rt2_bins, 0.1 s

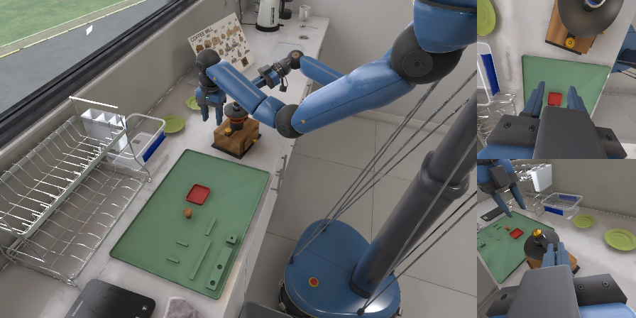R 616 -64 1073, 53 75 -40, 82 -58 0, 7. L 624 176 1073, 0 -1 -100, -99 -15 0, 45. Base. Camera 91 845 1737, 37 -59 -71, -84 -54 1

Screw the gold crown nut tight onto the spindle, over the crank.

0 128 128 128 128 128 128 206 124 143 123 129 127 126 132 128 128 128
